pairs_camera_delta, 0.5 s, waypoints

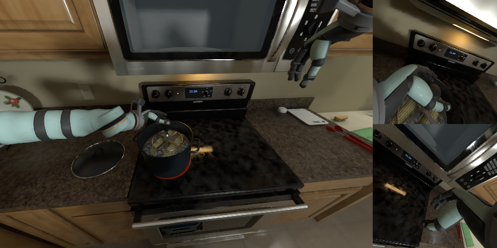R 269 -107 295, -1 80 59, 26 -57 78, 36, tips 13 15 105, 20 63 105, 5 64 105. L -83 -19 504, 86 22 47, 36 40 -84, 62, tips 13 -2 104, 20 -77 105, 5 -76 105. Base. Camera 1454, 0 -81 -59

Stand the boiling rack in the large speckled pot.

R: position x=+0 y=+0 z=+0 grip=+1 thumb thumb_x=+0 thumb_y=+0 thumb_z=+0 middle middle_x=+0 middle_y=+0 middle_z=+0 | L: position x=-45 y=-34 z=-67 rotation rx=+0.0 ry=+0.2 rz=+0.2 thumb thumb_x=+0 thumb_y=+0 thumb_z=+0 index index_x=+0 index_y=+0 index_z=+0 middle middle_x=+0 middle_y=+0 middle_z=+0 | base forward=+0 left=+0 turn_left=+0.0
